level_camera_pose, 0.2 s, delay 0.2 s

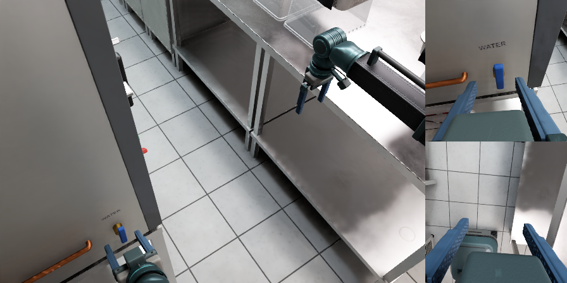R 305 858 765, 0 100 0, 84 0 54, 80. L -189 756 280, -46 57 68, 86 9 51, 56. Camera 1857, 0 81 59, 100 0 0
R576714441500600500584500554080 L453689320454557568586509551056

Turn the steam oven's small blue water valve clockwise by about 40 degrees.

L452689320455557568586509550000
